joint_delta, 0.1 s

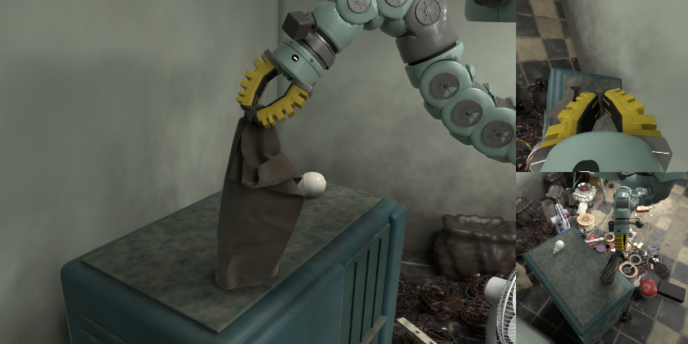R joints 107 31 -32 15 24 -37 108, 582 -362 294, 68 -17 -71, 47 -64 60, 4. Torso joints 624. Camera 867 180 427, -44 -83 -34, -88 47 0

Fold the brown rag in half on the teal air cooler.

R510495489500481501493502 T526
